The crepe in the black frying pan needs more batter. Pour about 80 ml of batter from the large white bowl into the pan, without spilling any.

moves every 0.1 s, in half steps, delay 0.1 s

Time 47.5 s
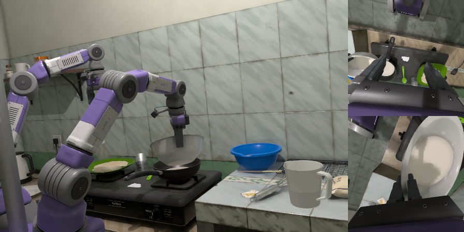C507 R499573582498599514487486598014e457505513 L423529595500600500415500553094e362496561

R500496500
hold
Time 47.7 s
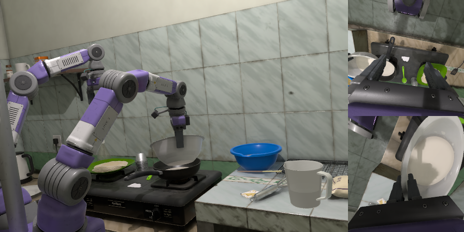C507 R499573581497599515487485598014e457505512 L423529595500600500415500553094e362496561

R499496502506500499500
hold
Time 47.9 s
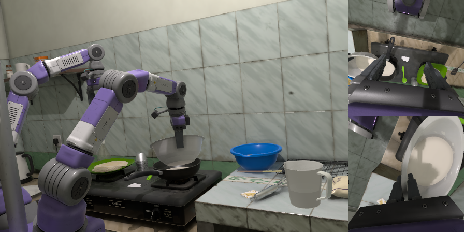C507 R499573582498599515487485598014e457505512 L423529595500600500415500553094e362496561

R500496500
hold
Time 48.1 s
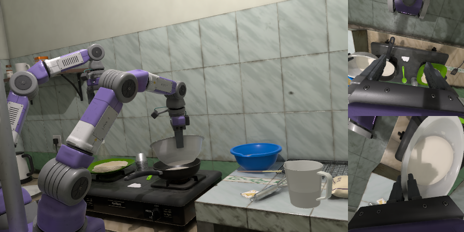C507 R499573582498599516487484598014e457505512 L423529595500600500415500553094e362496561

R505496497
R511496493
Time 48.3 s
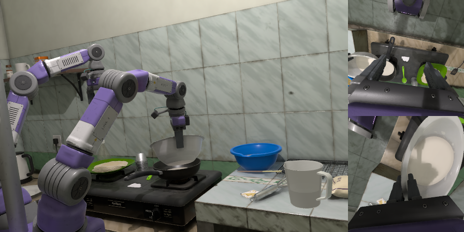C507 R499573582498599515487484598014e457505512 L423529595500600500415500553094e362496561

R522494485507500501500
R536494478512500502500
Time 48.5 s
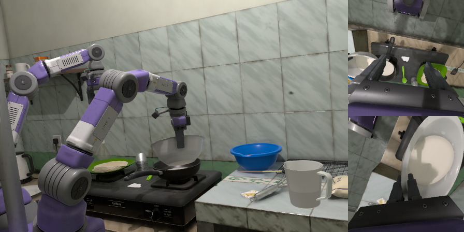C507 R500573581498599515487484598014e458505512 L423529595500600500415500553094e362496561

R550494466516500502500
R561494459520500501500
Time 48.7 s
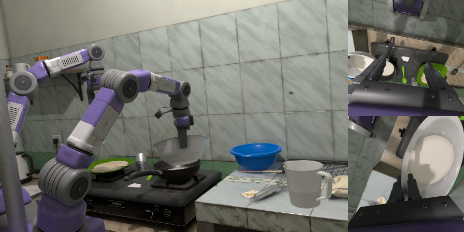C507 R504573578497598518487482597014e459505510 L423529595500600500415500553094e362496561

R570498451524502502500
R577502446526502503500
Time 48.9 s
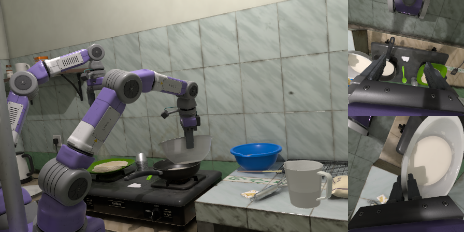C507 R509573575496597522487477597014e462505506 L423529595500600500415500553094e362496561

R583510441529500502500
R583518441529500502500
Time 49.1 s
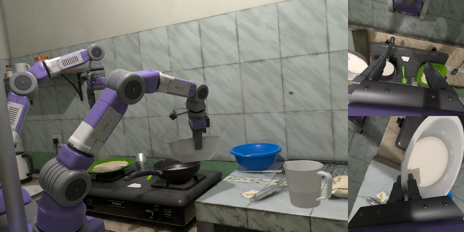C507 R517573570496595531488469594014e465506501 L423529595500600500415500553094e362496561

R578530444524502502500
R570540451520502501500
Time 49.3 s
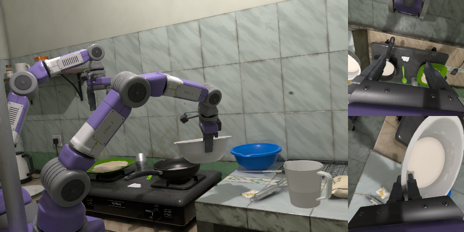C507 R528576561494590543488457589014e469509497 L423529595500600500415500553094e362496561

R562552458516500502500
R555562460512500502500
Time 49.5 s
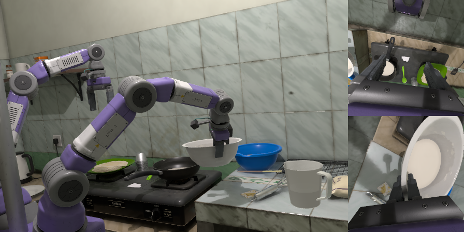C507 R536580556494587549488451586014e474513494 L423529595500600500415500553094e362496561

R544570471
R531570484506500499500
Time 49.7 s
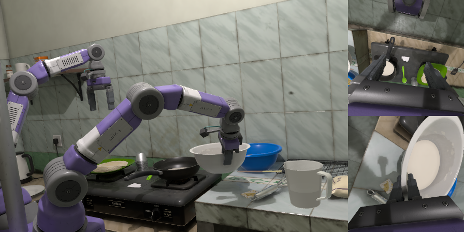C507 R541586553493586551489448585014e479519493 L423529595500600500415500553094e362496561

R517560491
R510548490
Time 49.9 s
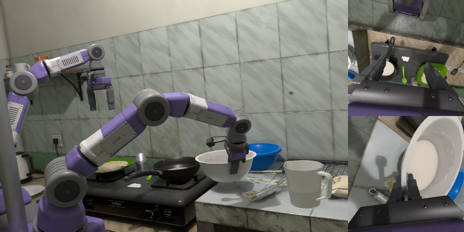C507 R545594550493585552489448584014e483524493 L423529595500600500415500553094e362496561

R505532494
R501520498
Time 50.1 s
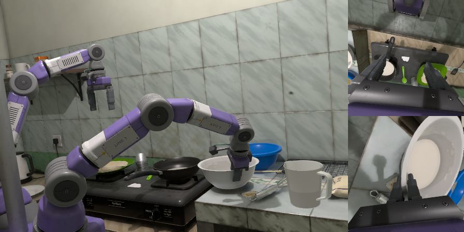C507 R547602548493585552488447584014e485527493 L423529595500600500415500553094e362496561

R502510501
hold
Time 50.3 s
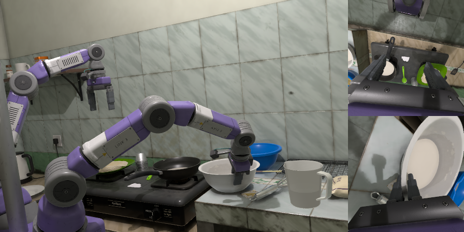C507 R547604548493584553488446584014e486528493 L423529595500600500415500553094e362496561

hold
hold
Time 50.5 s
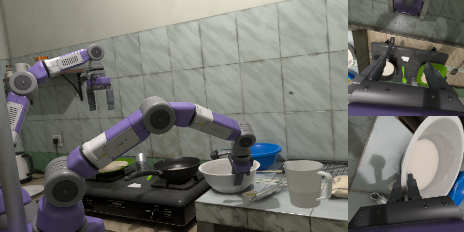C507 R548604548493584554488446583014e486529493 L423529595500600500415500553094e362496561

R500498500503500500500
hold
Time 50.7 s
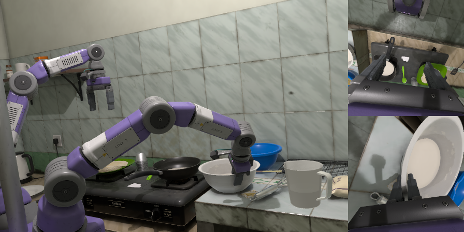C507 R548604548493584554488446583014e486529493 L423529595500600500415500553094e362496561

hold
hold
